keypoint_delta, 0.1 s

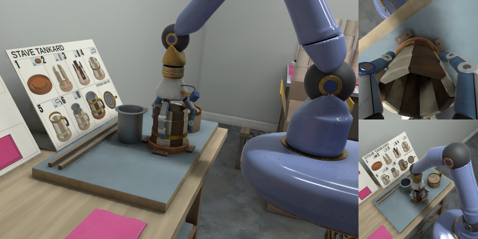R 0 336 876, 1 100 0, -98 1 -21, 99, tips 0 -61 147, 49 27 146, -49 27 146. Base. Camera 1220, 3 33 94, 100 -9 0

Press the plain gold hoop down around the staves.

R501503500485500498515500504t500529498i464479491m536479491
